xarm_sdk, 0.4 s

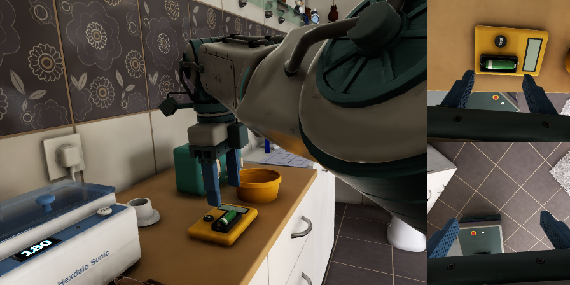R 725 -239 244, 0 0 -100, 0 -100 0, 110. L 506 472 85, 6 -7 -100, 70 -71 9, 65. Camera 40 615 267, 94 -26 -20, -28 -96 -6
right.set_servo_cartesian([725.2, -238.9, 244.1, 179.9, 0.0, 0.0])
right.set_gripper_position(850)
left.set_servo_cartesian([506.3, 472.3, 85.3, 174.9, 0.2, 44.6])
left.set_gripper_position(502)

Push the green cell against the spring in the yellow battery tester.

right.set_servo_cartesian([725.5, -238.9, 243.9, 179.9, -0.1, 0.0])
left.set_servo_cartesian([508.4, 471.3, 51.1, 174.9, 0.1, 44.5])
